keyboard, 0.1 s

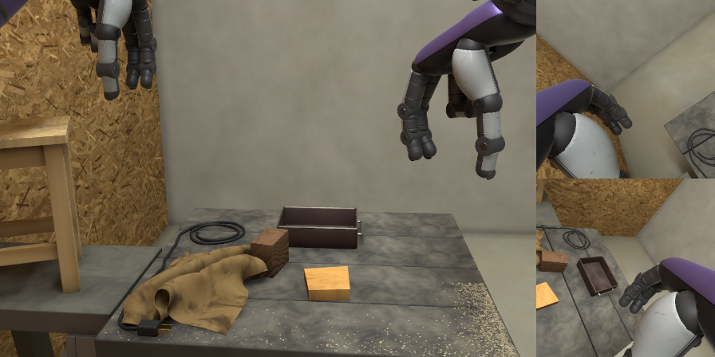R 280 228 897, 2 100 -1, -43 1 90, 113, tips 26 7 218, 41 145 220, 11 147 219, -17 70 116, -37 68 104. L -263 123 1085, 0 100 0, -14 0 -99, 113, tips 27 -7 218, 41 -145 220, 11 -147 219, -17 -70 116, -37 -68 104. Camera 438, -1 28 96, 100 3 0

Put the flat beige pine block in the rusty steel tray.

R> a13 f8 s3 q4 x13 thumb 0 4 0 index 0 -2 0 middle 0 -4 0 L> x20 thumb 0 -4 0 index 0 3 0 middle 0 4 0
